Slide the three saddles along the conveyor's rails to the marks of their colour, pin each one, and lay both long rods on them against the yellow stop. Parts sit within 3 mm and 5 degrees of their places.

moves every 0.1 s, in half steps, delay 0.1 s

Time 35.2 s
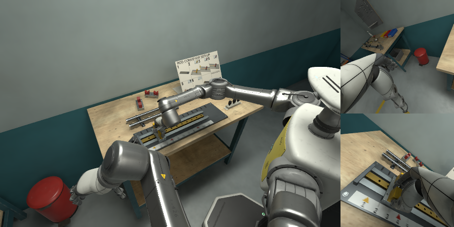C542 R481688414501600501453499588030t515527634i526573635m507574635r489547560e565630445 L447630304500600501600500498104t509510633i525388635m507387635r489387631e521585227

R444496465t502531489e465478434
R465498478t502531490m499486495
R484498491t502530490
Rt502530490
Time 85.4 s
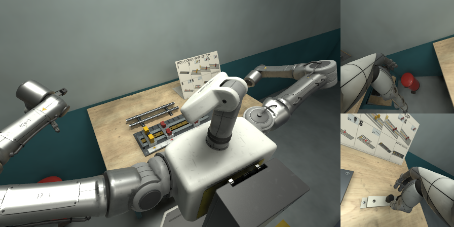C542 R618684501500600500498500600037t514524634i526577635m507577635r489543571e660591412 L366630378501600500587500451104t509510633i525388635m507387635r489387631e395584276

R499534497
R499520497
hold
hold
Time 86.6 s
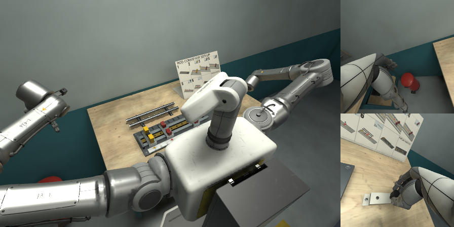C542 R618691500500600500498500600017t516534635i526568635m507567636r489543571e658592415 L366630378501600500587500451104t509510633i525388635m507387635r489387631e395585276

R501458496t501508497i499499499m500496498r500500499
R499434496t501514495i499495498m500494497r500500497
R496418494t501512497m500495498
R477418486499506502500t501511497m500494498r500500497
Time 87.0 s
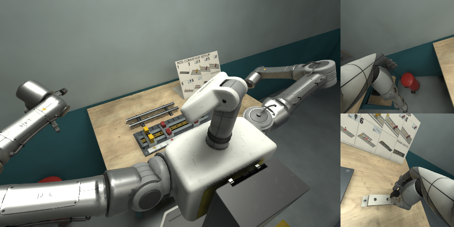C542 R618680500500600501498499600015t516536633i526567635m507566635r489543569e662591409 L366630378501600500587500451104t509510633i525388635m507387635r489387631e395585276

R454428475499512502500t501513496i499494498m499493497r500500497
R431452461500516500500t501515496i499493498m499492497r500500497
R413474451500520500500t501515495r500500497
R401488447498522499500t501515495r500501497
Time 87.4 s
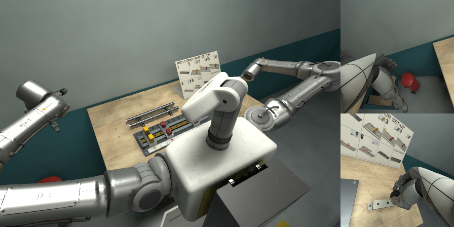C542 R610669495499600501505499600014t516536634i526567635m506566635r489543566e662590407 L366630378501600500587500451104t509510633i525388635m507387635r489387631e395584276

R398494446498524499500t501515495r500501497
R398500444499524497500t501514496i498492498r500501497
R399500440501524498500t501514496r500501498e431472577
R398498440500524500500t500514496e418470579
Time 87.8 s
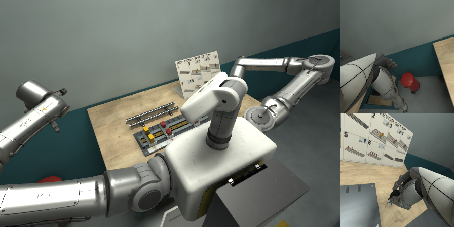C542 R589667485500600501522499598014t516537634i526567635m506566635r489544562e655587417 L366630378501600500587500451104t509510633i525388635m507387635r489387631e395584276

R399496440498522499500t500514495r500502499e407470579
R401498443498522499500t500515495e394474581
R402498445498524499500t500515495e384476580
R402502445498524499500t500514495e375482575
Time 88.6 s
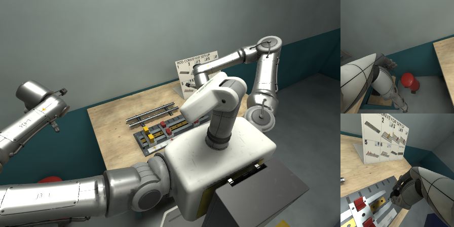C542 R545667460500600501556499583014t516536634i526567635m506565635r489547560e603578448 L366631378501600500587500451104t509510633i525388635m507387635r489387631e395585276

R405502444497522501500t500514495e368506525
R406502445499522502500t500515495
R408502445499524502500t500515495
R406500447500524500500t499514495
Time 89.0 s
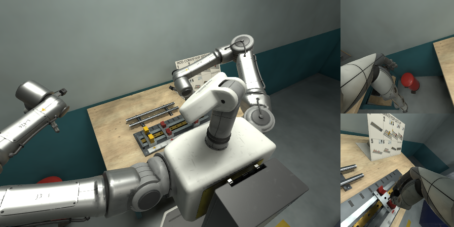C542 R527667450501600501567499574014t516536633i526567635m506565635r489547560e582579452 L366631378501600500587500451104t509510633i525388635m507387635r489387631e395585276

R404502446498522499500t499514495e375502483
R405500444499522502500t499514495e378490469
R409500443499522502500t499514496m501494498e388500468
R418512448499520502500t499514496e404522473
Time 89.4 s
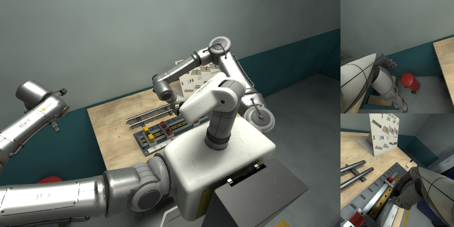C542 R506667439501600501579498561014t516536633i526567635m506565635r489547560e556579448 L366631378501600500587500451104t509510633i525388635m507387635r489387631e395585276

R433528460499516502500t499514496e420536481
R461538477499510502500t499515495e449538490
R484540491t499515495e473532498
R501526498t499515495e489520503
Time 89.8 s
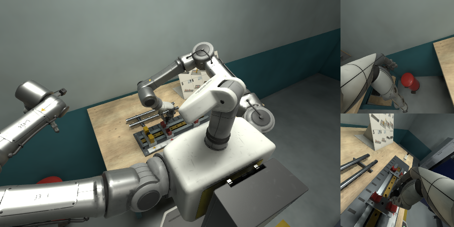C542 R492672430502600501586498551014t516536634i526567635m507565635r489547560e539585444 L366631378501600500587500451104t509510633i525388635m507387635r489387631e395585276

R503508499499500502500t498510497i499494498m500497498
Rt498509497
Rt498510497
Rt498510498
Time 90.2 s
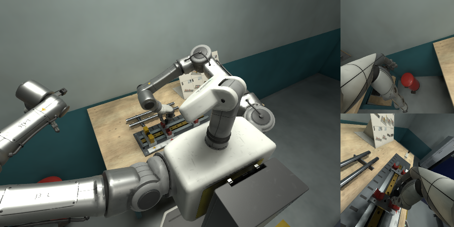C542 R491676430501600500586499551014t516535634i526567635m507565635r489547560e537587444 L366630378501600500587500451104t509510633i525388635m507387635r489387631e395584276

Rt498510497
R506498500t498510497
R508498501t498510497
Rt498510497
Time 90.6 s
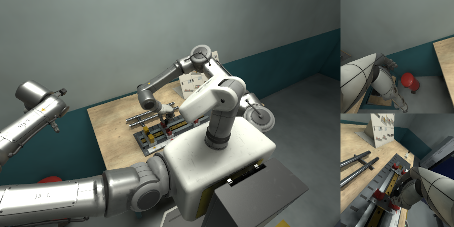C542 R492676430501600500586499551014t516535634i526567635m507565635r489547560e538587444 L366631378501600500587499451104t509510633i525388635m507387635r489387631e395584276

Rt498510497
Rt498510497
Rt498510497
R501504498t498510497
R499516497t498510497m500497499
R499524497t498510497
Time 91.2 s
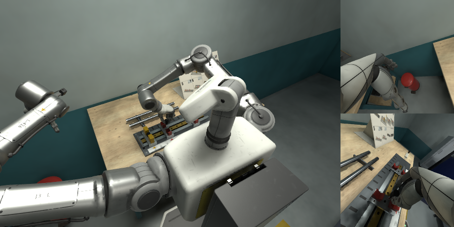C542 R492677430501600500586499551014t516535634i526567635m507565635r489547560e537588444 L366630378501600500587499451104t509510633i525388635m507387635r489387631e395584276

R501524498t498510497
R503518499t498510497
R503508499t498510497
Rt498510497
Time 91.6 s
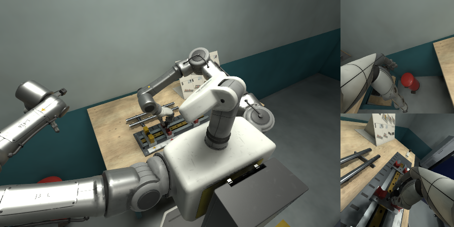C542 R491682430501600500586499551015t516536634i526567635m507565635r489547560e536591444 L366631378501600500587499451104t509510633i525388635m507387635r489387631e395584276

Rt498510497
Rt498510497
R503500499t497510497
R503504499t497510497
R503508499t497510497
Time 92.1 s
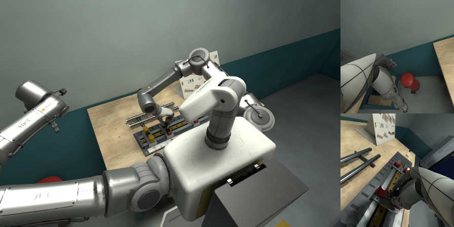C542 R491682430501600500586499551015t516536634i526567635m507565635r489547560e536591444 L366630378501600500587499451104t509510633i525388635m507387635r489387631e395584276

R502508501t497510497
R502506501t497510497
Rt497509497
Rt497509497
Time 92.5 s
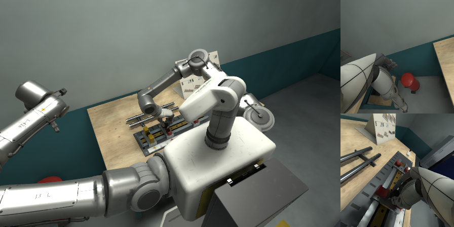C542 R491684430501600500586499551015t516535634i526567635m507565635r489547560e535592444 L366631378501600500587499451104t509510633i525388635m507387635r489387631e395584276

Rt497510497
Rt497510497
R503500499t498516495i498491497m500494498
R503502499t499520493i498489496m500492497
R504504499t499520493i498488496
R506502500t499520493
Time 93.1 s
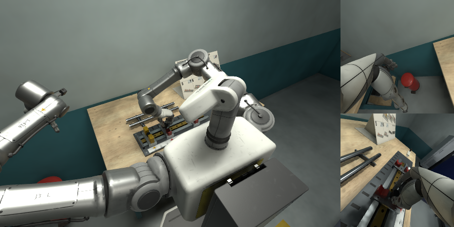C542 R491684430501600500586499551014t516536634i526567635m507565635r489547560e535593445 L366630378501600500587499451104t509510633i525388635m507387635r489387631e395584276

R506500500t498520493
Rt498520493
Rt498520493
Rt498520493
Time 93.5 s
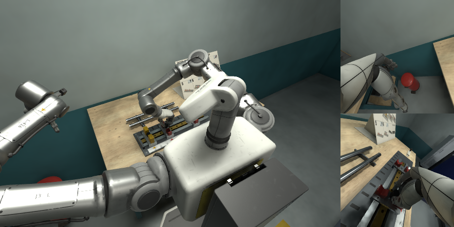C542 R491684430501600500586499551013t516536634i526567635m507565635r489547560e536593445 L366630378501600500587499451104t509510633i525388635m507387635r489387631e395584276

Rt498520493
R504502501t498520493
R504506501t498520493
R504508499t498520493
R503510499t498520493
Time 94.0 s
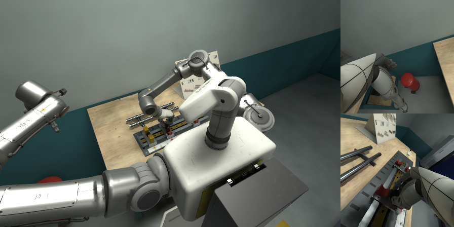C542 R491686430501600500586499551013t516536634i526567635m507565635r489547560e536594445 L366630378501600500587499451104t509510633i525388635m507387635r489387631e395584276

R503514499t498520493
R503516499t498520493
R504512499t498520493
Rt498520493
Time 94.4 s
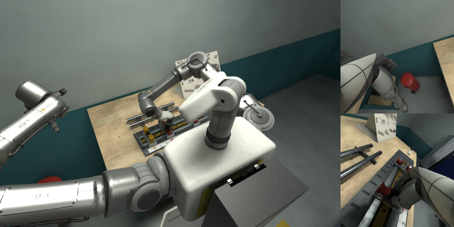C542 R491688430501600500586499551013t516536634i526567635m507565635r489547560e535595445 L366630378501600500587499451104t509510633i525388635m507387635r489387631e395584276

Rt499523491i497487495m499491496
Rt499526490i497485495m499490496
Rt500529488i497484494m499488495
Rt499515495i499492497m500494498
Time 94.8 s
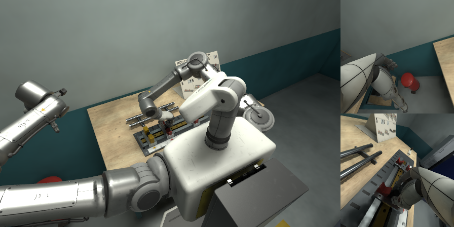C542 R491688430501600500586499551013t516536634i526566635m506564635r489547560e535595445 L366631378501600500587499451104t509510633i525388635m507387635r489387631e395584276

R504500501t500499500i500501500m501500500
Rm501501500
Ri500501500m500502500
R502490501t500500499i500501500m500502500
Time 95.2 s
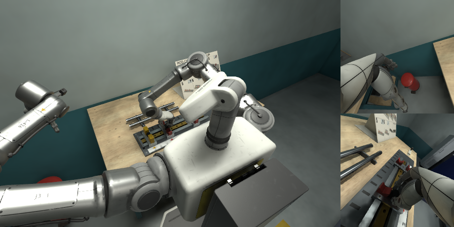C542 R492689430501600500586499551017t516534634i526568635m507565635r489547560e535596445 L366630378501600500587499451104t509510633i525388635m507387635r489387631e395584276

R502470501i500501500m500502500
R504446501t499496500i500505500m500506500
R508428502500498500500t498491500i499509500m500512500r500498505
R524434516500492500500i499508500m500510500r500497507
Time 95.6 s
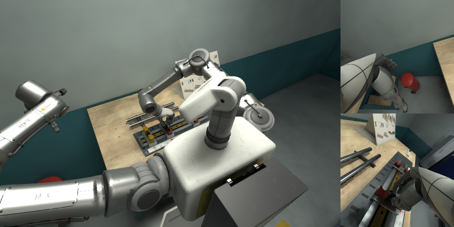C542 R492681431501600500586499551022t516532633i526571635m507569635r489547561e537592445 L366631378501600500587499451104t509510633i525388635m507387635r489387631e395584276

R547456538500484500500t499494500i499504500m500505500r500497507
R564478556500478500500r500499506
R573490566500474500500
R577496569500472500500r500500503e591478519
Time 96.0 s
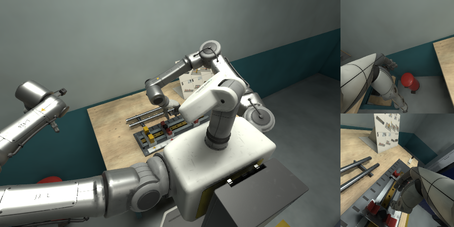C542 R501673440500600500579500562036t514524634i525577635m507577635r489543569e549583448 L366630378501600500587499451104t509510633i525388635m507387635r489387631e395584276

R580498570500470500500e596480514
R581498568500470500500e600484509
R583496569503472499500
R582496571503472499500
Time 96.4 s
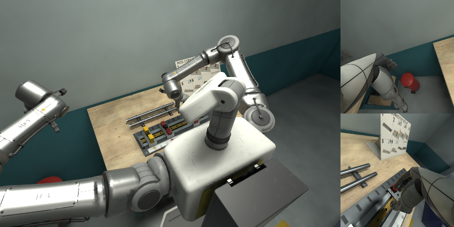C542 R518673455500600500564500577037t514524634i525577635m507577635r489543571e570579451 L366631378501600500587499451104t509510633i525388635m507387635r489387631e395585276

R582498573500472500500
R582500573500472500500
R582498573502472501500
R580498570502472501500e604500477
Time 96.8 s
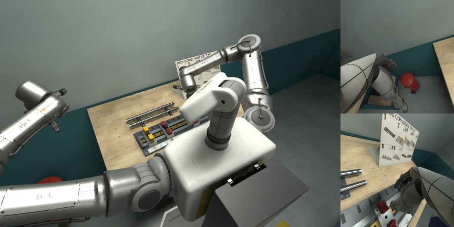C542 R536673472500600500544500590037t514524634i525577635m507577635r489543571e600578449 L366630378501600500587499451104t509510633i525388635m507387635r489387631e395585276

R581500568502472501500e599504473
R577500569502472501500e594510469
R574500570502472501500e588514469
R564498561502476501500e570514472
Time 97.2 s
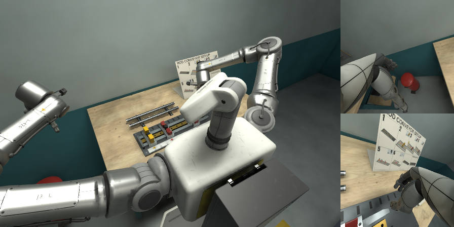C542 R550673485501600500527500596037t514524634i525577635m507577635r489543571e615579445 L366631378501600500587499451104t509510633i525388635m507387635r489387631e395585276

R549498545502482501500e549510480
R529498526502490501500e525508489
hold
R504498501
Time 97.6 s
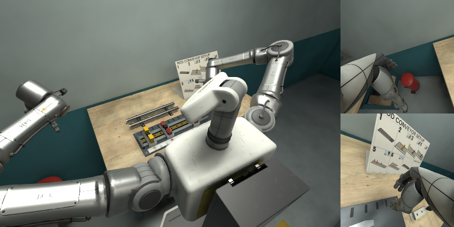C542 R559673494501600501515499599037t514524634i525577635m507577635r489543571e627581440 L366630378501600500587500451104t509510633i525388635m507387635r489387631e395585276

R501498498499500502500
hold
R503500499500500500500
R501500498 B502499496
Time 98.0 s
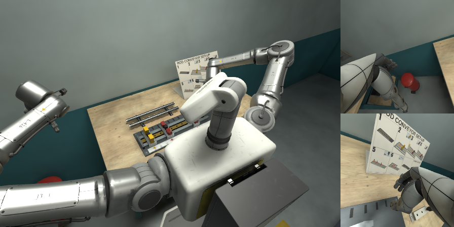C542 R559673494500600500515500599037t514524634i525577635m507577635r489543571e628581439 L366630378501600500587499451104t509510633i525388635m507387635r489387631e395585276

B509494484
B518488467
B526482451
B531478439
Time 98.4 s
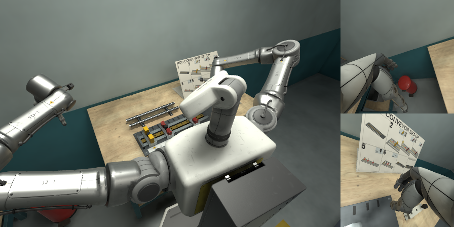C542 R571672497501600501522499598037t514524634i525577635m507577635r489543571e633581440 L371631394501600501584500445104t509510633i525388635m506387635r489387631e394585287

B534475433
B535475433
B532477437
B527481447
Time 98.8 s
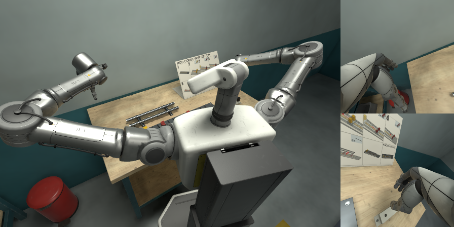C542 R609673506500600500540500592037t514524634i525577635m507577635r489543571e658581437 L393630443501600500572499430104t509510633i525388635m506387635r489387631e394585331

B520486461
B511492479
hold
hold
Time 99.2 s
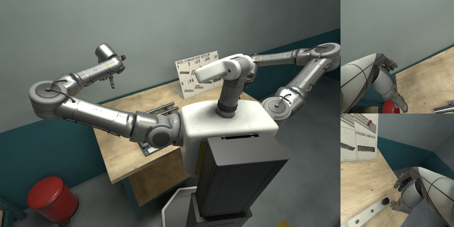C542 R629674507500600500548500588037t514524634i525577635m507577635r489543571e673581432 L408630466500600500565499424104t509510633i525388635m507387635r489387631e398585358

hold
hold
hold
hold
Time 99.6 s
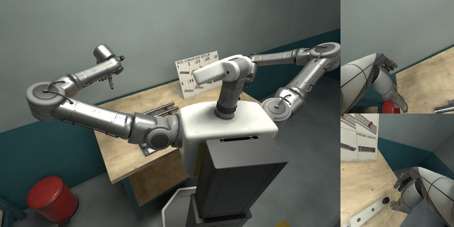C542 R628673506500600500548499588037t514524634i525577635m507577635r489543571e673581432 L407631465501600500565499424104t509510633i525388635m506387635r489387631e399585358

hold
hold
hold
hold
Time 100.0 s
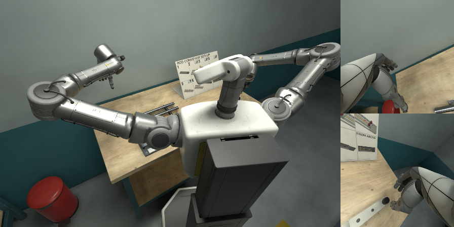C542 R628673506500600501548499588037t514524634i525577635m507577635r489543571e673581432 L407630464501600500565500424104t509510633i525388635m506387635r489387631e398585358

R503518499
R503540499
R503562499
R500570500
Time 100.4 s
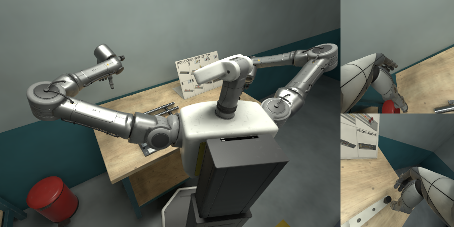C542 R628678506500600500548500588037t514524634i525577635m507577635r489543571e673583434 L407630465501600500565500424104t509510633i525388635m506387635r489387631e398585358

R500562500
R500544500
R501522498500500500500
hold
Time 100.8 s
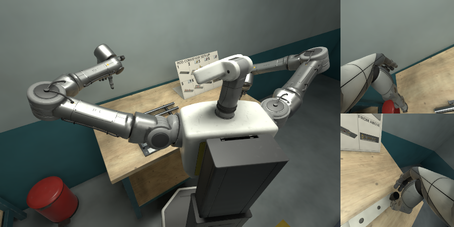C542 R628691507500600500548500588037t514524634i525577635m507577635r489543571e670588439 L407630465501600500565500424104t509510633i525388635m506387635r489387631e398585358

hold
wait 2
R503500499t500502501i500498501m500497501
Rt501506501i500495501m500494501
Rt501509500i500491500m500491500
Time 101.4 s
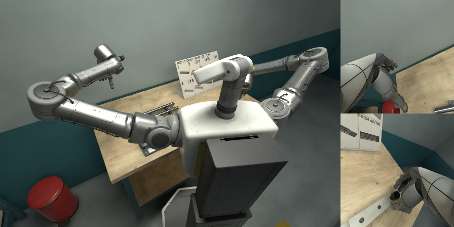C542 R628691507500600500548500588035t514525634i525576636m507575635r489543571e670589439 L407630465501600500565500424104t509510633i525388635m506387635r489387631e398585358

Rt502511500i500489500m500489500
Rt501505500i500494500m500494500
R501496498t500503500i500494500m500495500
R501480498t500503499i500498499m500498499
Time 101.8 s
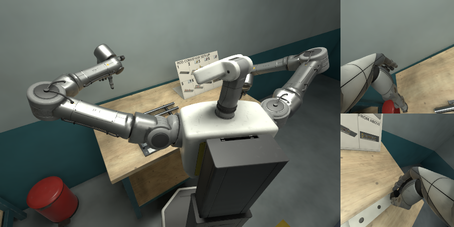C542 R628691507500600500548500588017t516533635i525567636m507566636r489543571e670589439 L407630465501600500565500424104t509510633i525388635m506387635r489387631e398585358

R499458496t501510497i499495498m500495497r500501497e502478488
R500434494t502517494i499494497m500493496r500500497e505468477
R496418492t501517494i499493497r500500497e509466473
R480414485500504500500t501517495i499491498m499492497r500500497e500466479
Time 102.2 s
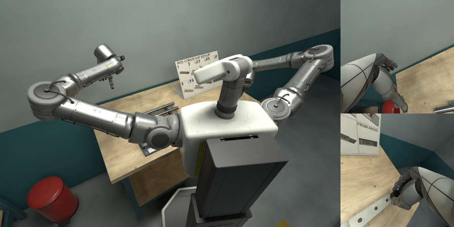C542 R628681506500600500548500588014t516535634i526566635m507565635r489544569e671585436 L407631465501600500565499424104t509510633i525388635m506387635r489387631e398585358

R458422474500508500500t501516495i498491497r500500497
R431450459498514499500t501515495i498490497r500500497
R411474450498516499500t501515495r500501497
R402490445498518499500t501516495r500501497
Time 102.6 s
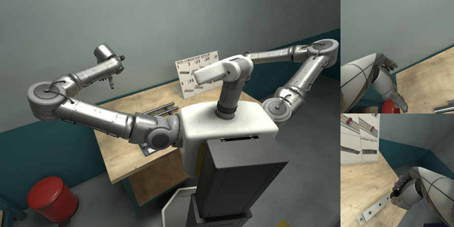C542 R614667499500600500556499583013t516535634i526566635m506564635r489544565e667577437 L407630464501600500565500424104t509510633i525388635m506387635r489387631e399585358

R402496445500518500500t501516495r500501497e419480562
R404500446500518500500t501516495r500501497e410482563
R403500443498518499500t501516495e404488564
R403504443498520499500t501516495r500501499e397494559
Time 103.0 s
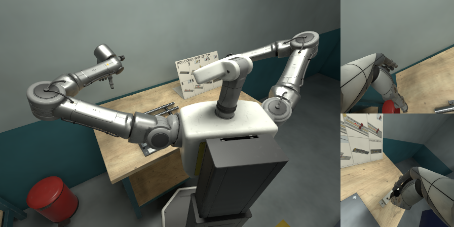C542 R594666488500600501566499575013t516535634i526566635m506564635r489545561e650573449 L407630465501600500565499424104t509510633i525388635m506387635r489387631e398585358

R402504445498520499500t501516495r500501499e392498555
R402502445497518501500t501516495e390502548
R402500445499518502500t501516495e388502542
R401500443499518502500t501516495
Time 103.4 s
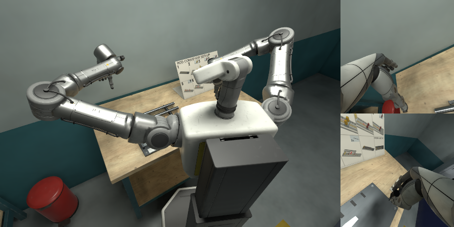C542 R576667478501600500575499566013t516535634i526566635m506564635r489546560e633572457 L407630465501600500565499424104t509510633i525388635m506387635r489387631e398585358

R398500444498518499500t501516495
R401500447498518499500t501516495
R407500451499518502500t500516495
R429500458499514502500t500516495
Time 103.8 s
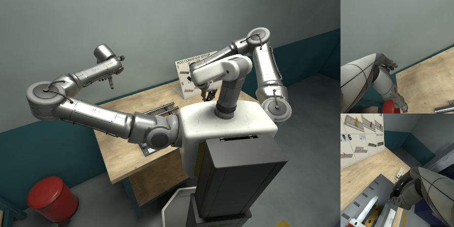C542 R552667466501600500584499554013t516535634i526566635m506564635r489546560e603575463 L406631465501600500565499424104t509510633i525388635m506387635r489387631e398585358

R455500469499508502500t500516495
R478500482499504502500t500516495
Rt500516495
Rt500516495
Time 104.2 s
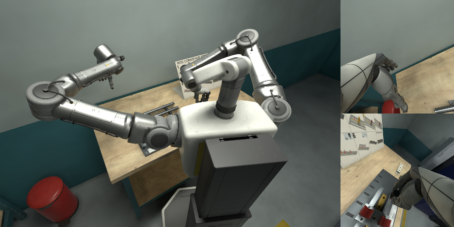C542 R546667462501600500586499551013t516535634i526566635m506564635r489546560e595576463 L407630464501600500565500424104t509510633i525388635m506387635r489387631e399585358

Rt500516495m500494498
Rt500516495 B500501500
Rt500516495 B497508500
Rt500516495 B492520500
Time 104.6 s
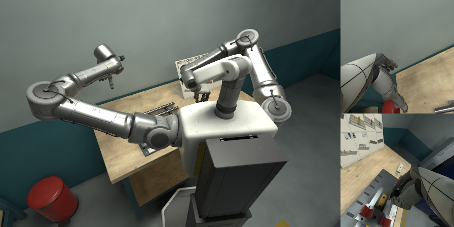C542 R546667462500600500586500551013t516535634i526566635m506564635r489546560e595576463 L407630465501600500565500424104t509510633i525388635m506387635r489387631e398585358

Rt500516495 B488529500
Rt500516495 B488528500
Rt500516495 B492518501
Rt500516495
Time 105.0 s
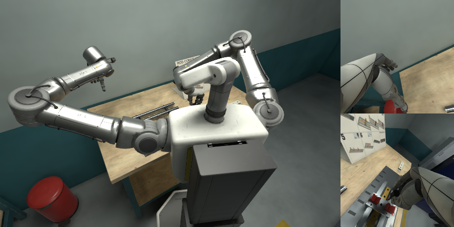C542 R533666455501600501586499551013t516535634i526566635m506564635r489546560e584576457 L393631457502600501565499424104t509510633i525388635m506387635r489387631e387585352

Rt500516495
Rt500516495
Rt500516495
Rt500516495
